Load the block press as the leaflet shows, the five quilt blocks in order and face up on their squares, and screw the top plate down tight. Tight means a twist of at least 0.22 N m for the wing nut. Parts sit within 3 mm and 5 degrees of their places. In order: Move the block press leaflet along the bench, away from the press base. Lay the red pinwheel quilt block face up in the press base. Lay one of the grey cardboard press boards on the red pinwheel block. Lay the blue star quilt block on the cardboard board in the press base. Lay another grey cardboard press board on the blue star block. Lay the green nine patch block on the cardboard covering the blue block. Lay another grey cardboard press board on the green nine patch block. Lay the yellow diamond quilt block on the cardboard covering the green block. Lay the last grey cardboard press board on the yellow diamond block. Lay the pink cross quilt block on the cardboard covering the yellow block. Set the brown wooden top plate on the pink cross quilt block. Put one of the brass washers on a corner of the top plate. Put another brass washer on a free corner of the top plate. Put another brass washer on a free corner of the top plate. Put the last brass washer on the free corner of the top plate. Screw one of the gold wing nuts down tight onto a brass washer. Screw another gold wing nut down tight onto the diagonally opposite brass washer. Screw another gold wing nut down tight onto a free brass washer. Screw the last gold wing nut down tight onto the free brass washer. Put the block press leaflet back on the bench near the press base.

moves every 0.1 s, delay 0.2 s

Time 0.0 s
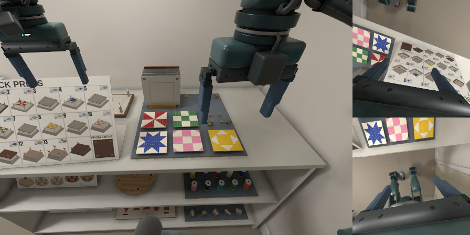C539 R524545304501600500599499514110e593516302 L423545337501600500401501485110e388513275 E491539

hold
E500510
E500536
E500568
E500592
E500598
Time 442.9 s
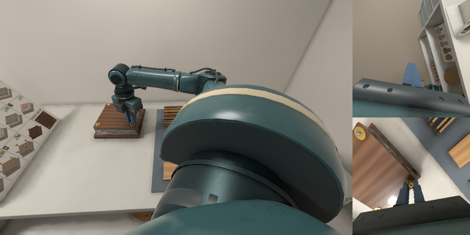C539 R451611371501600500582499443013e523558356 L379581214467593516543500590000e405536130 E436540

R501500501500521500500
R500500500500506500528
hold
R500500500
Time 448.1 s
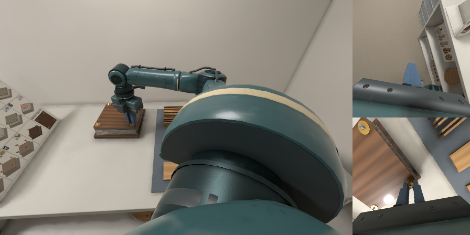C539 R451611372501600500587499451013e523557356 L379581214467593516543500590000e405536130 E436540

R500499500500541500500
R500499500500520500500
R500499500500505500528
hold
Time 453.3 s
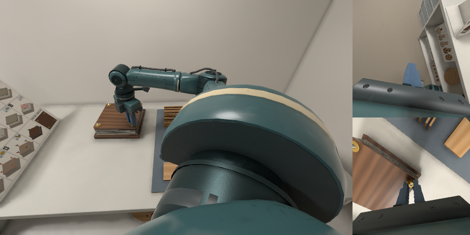C539 R451611371500600500569500428013e523558355 L379581214467593516543500590000e405536130 E436540

R501500499499511500528
hold
hold
hold
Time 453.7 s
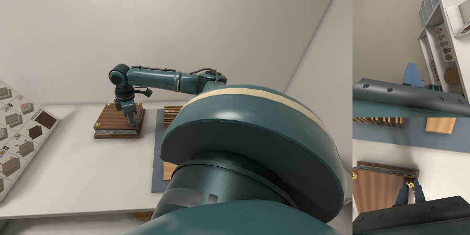C539 R451611370500600499538499407020e523558355 L378581214466593516543500590000e405536130 E436540

hold
hold
R499500500500496500500
R499500501500478500500
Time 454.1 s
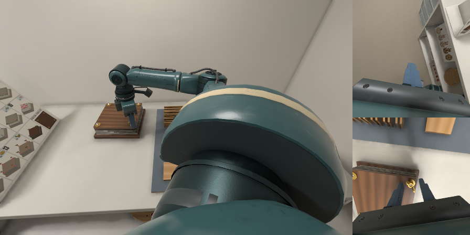C539 R451611370500600499538499408041e523558355 L379581214467593516543500590000e405536130 E436540

R500500501500459500500
R500500500500450500500
R500500499501447500500
R500500500500447500500
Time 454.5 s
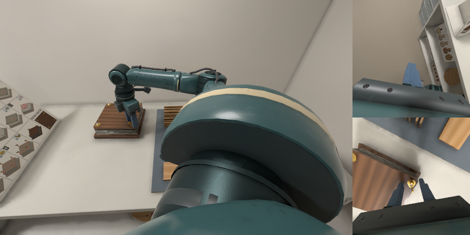C539 R451611371500600499572499430041e523558356 L379581214467593516543500590000e405536130 E436540

R500500501500447500500
R500500500500447500500e500495501
R500500500500447500500
R500500501500447500500
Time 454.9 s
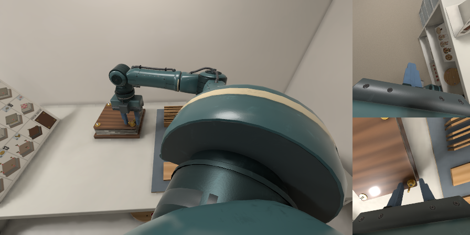C539 R451611372501600500600499501041e523558356 L379581214467593516543500590000e405536130 E436540

R500500500500448500500
R500500500500447500500
R500500500500447500500
R500500500500447500500
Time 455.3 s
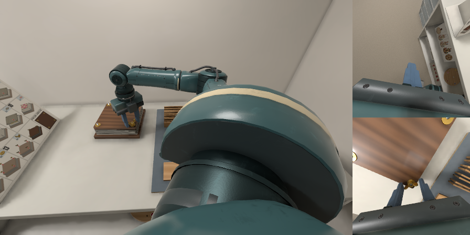C539 R450611373500600500570500572041e523557356 L379581214467593516543500590000e405536130 E436540

R500500500500447500500
R500500500500447500500
R500500499500451500500
R500500499500469500500
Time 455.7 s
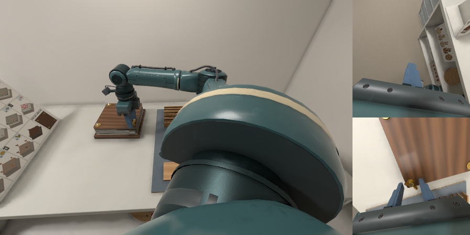C539 R449611373500600500498500600041e523556356 L379581214467593516543500590000e405536130 E436540

hold
hold
R500500500500500500500
hold
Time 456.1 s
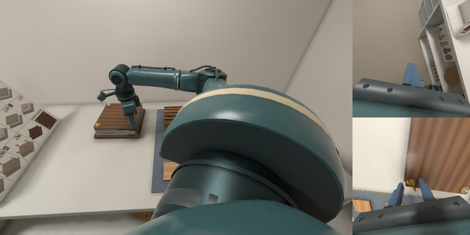C539 R448611372500600500462500592041e523556356 L379581214467593516543500590000e405536130 E436540

hold
R500500500500500500469
hold
hold
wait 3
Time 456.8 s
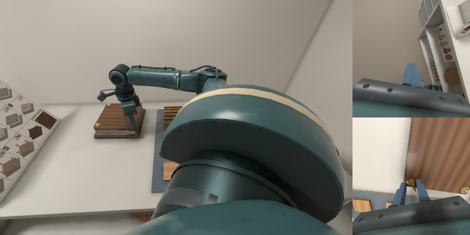C539 R448611372500600500462500592023e523556356 L379581214467593516543500590000e405536130 E436540

R500500500500504500500
R500500500500522500500e501497501
R500500500500541500500
R501500500500551500500
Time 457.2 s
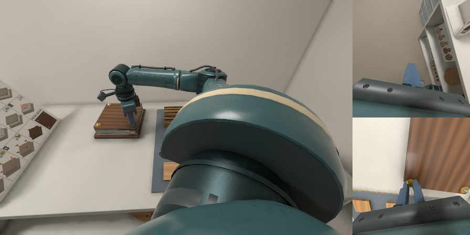C539 R448611372500600500464500593013e523556356 L379581214467593516543500590000e405536130 E436540

R501500500500553500500
R501500500500553500500
R500500500500553500500
R500500500500553500500
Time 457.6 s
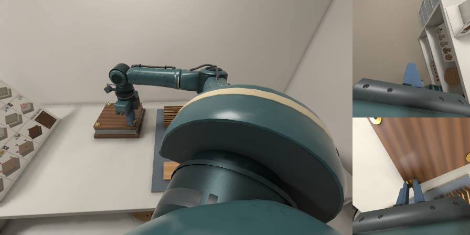C539 R449611373500600501531499595013e524555356 L379581214467593516543500590000e405536130 E436540

R500500500500553500500
R501501500500553500500
R501501500500553500500e500499500
R501501500499553500500
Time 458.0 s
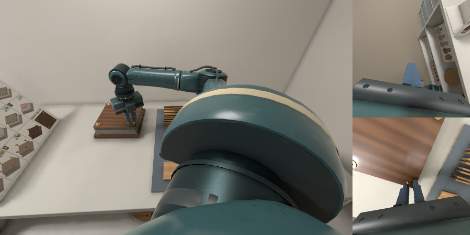C539 R450611372500600501589499546013e523557356 L379581214467593516543500590000e405536130 E436540

R501501500499553500500
R500500500500553500500
R500500500500553499500
R501500500500553500500
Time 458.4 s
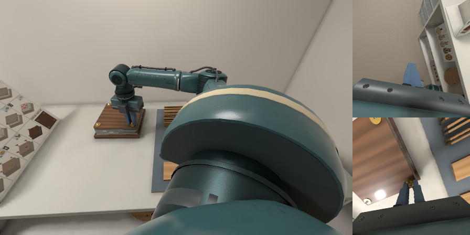C539 R451611372500600500595500470013e523557356 L379581214467593516543500590000e405536130 E436540

R501500500500550500500
R501500500500532500500
R501500500500511500528
hold
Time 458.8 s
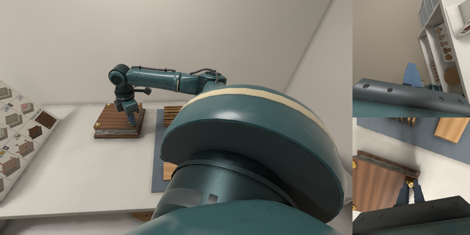C539 R451611371500600499547500412013e523559355 L379581214467593516543500590000e405536130 E436540

R500500500500500500500
hold
hold
hold
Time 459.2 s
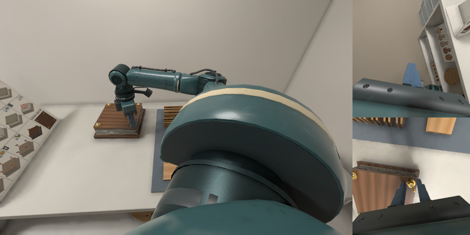C539 R451611371500600499538500407033e523559355 L378581214466593516543500590000e405536130 E436540

R500500500500496500500
R500500500500478500500
R500500500500459500500e500495501
R500500500500449500500
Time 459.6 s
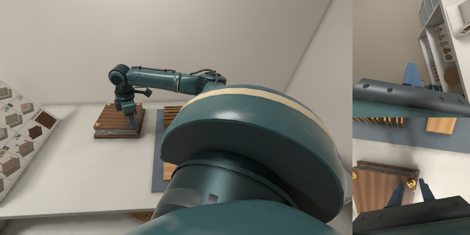C539 R451611371500600499540499408041e523559355 L378581214467593516543500590000e405536130 E436540

R500500500500447500500
R500501500500447500500
R499500500500448500500
R499500500500447500500
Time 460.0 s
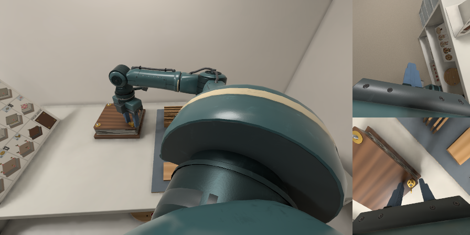C539 R451612372500600500589499454041e523558356 L378581214467593516543500590000e405536130 E436540

R500500500500447500500
R500500500500447500500
R500500500500447500500
R500500500500447500500
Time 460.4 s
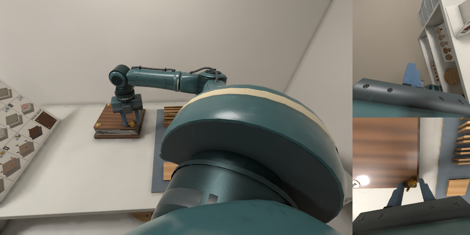C539 R450612372500600500595500530041e523557356 L379581214467593516543500590000e405536130 E436540

R500500500500448500500e500495501
R500500500500447500500
R500500500500447500500
R500500500500447500500
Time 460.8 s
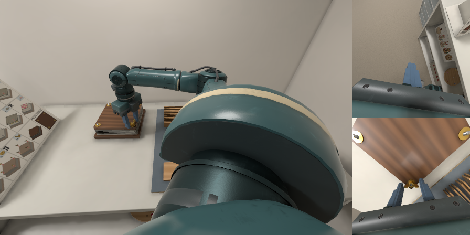C539 R449612373500600500546500589041e523556356 L378581214466593516543500590000e405536130 E436540

R500500500501451500500
R500500500501470500500
R500500500500489500500
hold
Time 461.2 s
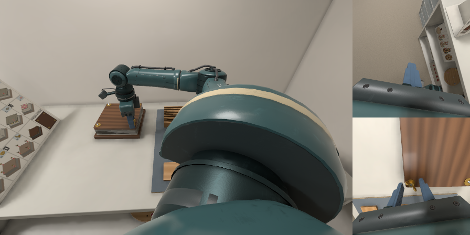C539 R448612372500600501471499596041e523556356 L379581214467593516543500590000e405536130 E436540

hold
R500500500500500500469
hold
hold
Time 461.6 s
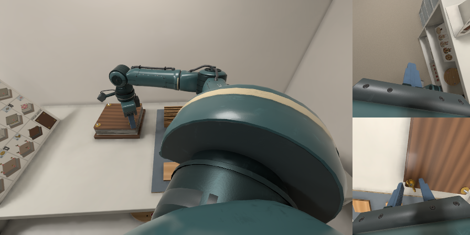C539 R448612372500600501462499592041e523556356 L379581214467593516543500590000e405536130 E436540

hold
hold
hold
R500500500500504500500
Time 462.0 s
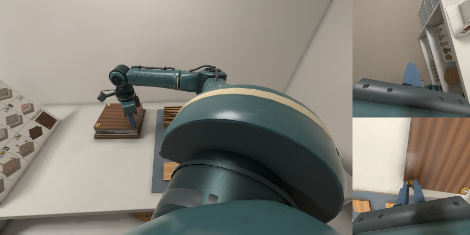C539 R448612372500600501462499592013e523556356 L379581214467593516543500590000e405536130 E436540

R500500500500522500500
R500500500500542500500
R500499500500551500500
R500499500500553500500
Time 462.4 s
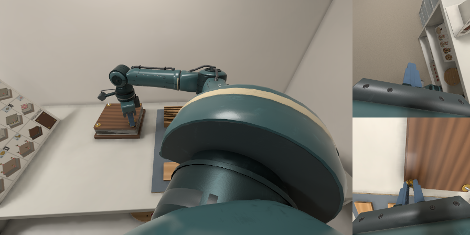C539 R448612372500600501474499597013e523556356 L379581214467593516543500590000e405536130 E436540

R500499500500553500500e500499501
R500499500500553500500
R500499500500553500500
R500499500500553500500
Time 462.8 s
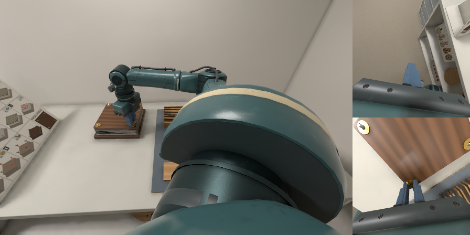C539 R449611373500600501549499587013e523556356 L379581214467593516543500590000e405536130 E436540

R501499500500553500500
R501500500500553500500
R501500500500552500500
R500500500500552500500
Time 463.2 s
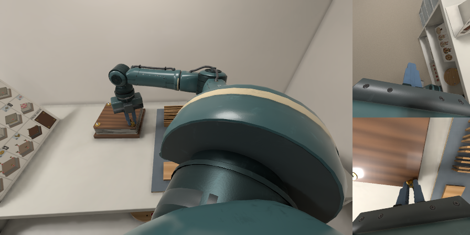C539 R450611372501600500596499527013e523557356 L378581214466593516543500590000e405536130 E436540

R500500500500553500500e500499500
R500500500500553500500
R500500500500553500500
R501500500500549500500
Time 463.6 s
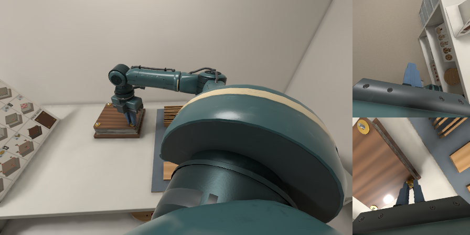C539 R451611372501600500587499451013e523558356 L379581214467593516543500590000e405536130 E436540

R501500500500531500500
R500500500500512500528
hold
hold
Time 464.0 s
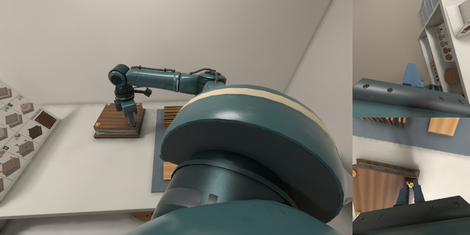C539 R451611371500600499540499408013e523558355 L379581214467593516543500590000e405536130 E436540

hold
hold
hold
R500500500500496500500
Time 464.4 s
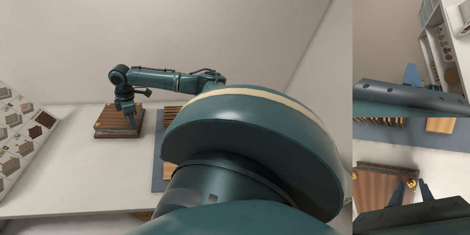C539 R451611371500600499538499407041e523558355 L379581214467593516543500590000e405536130 E436540

R500500500500478500500
R500499500500459500500
R500499500500449500500
R500500500500447500500
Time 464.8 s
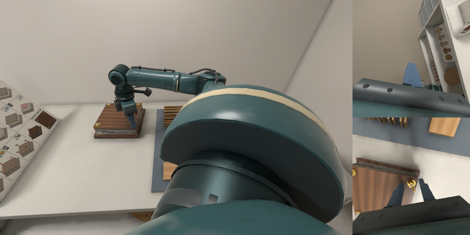C539 R451611371500600499550499413041e523558355 L379581214467593516543500590000e405536130 E436540

R500500500500447500500
R500500500500447500500e501495501
R500500500500447500500
R500500500500447500500
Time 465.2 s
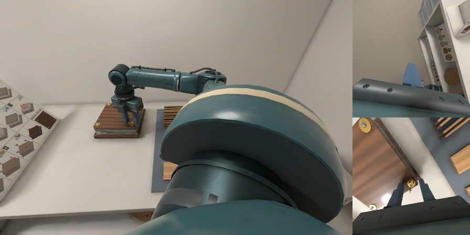C539 R451611372501600500596499472041e523558356 L379581214467593516543500590000e405536130 E436540

R500500500500448500500
R500500500500448500500
R500501500500447500500
R500501500500447500500
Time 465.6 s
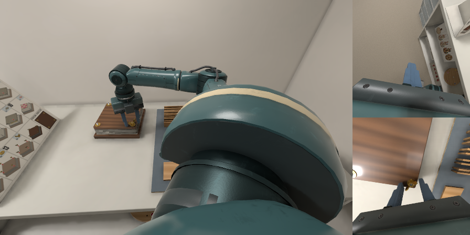C539 R450611373501600500587499548041e523557356 L379581214467593516543500590000e405536130 E436540

R500500500500447500500
R500499500500447500500
R500499500500448500500e499495501
R500500500500451500500
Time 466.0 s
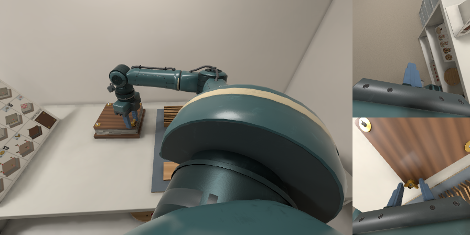C539 R449611373500600501527499596041e523556356 L379581214467593516543500590000e405536130 E436540

R500500501500469500500
hold
hold
R500500499500500500500
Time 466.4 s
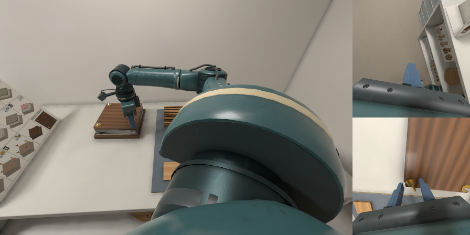C539 R448611372500600500463500593041e523555356 L379581214467593516543500590000e405536130 E436540

R500500499500500500469
hold
hold
hold
